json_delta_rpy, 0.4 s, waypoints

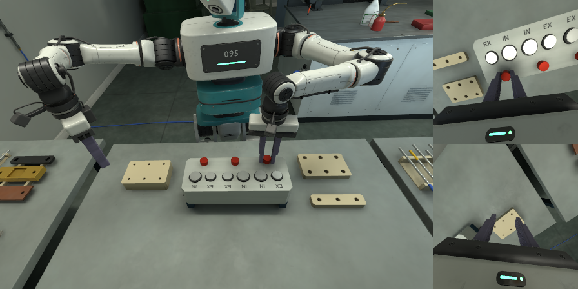R 420 -432 227, 0 0 -100, -82 -57 0, 55. L 425 76 141, 0 0 -100, -24 -97 0, 25. Base. Camera 858 -93 664, -71 1 -71, 9 99 -7

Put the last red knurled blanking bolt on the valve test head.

{"right": {"position": {"x": -0.2, "y": 0.3, "z": 0.4}}, "left": {"position": {"x": -1.5, "y": 1.1, "z": -1.1}, "rotation": {"roll": 0.0, "pitch": 0.0, "yaw": -47.2}, "grip": 0.00}}
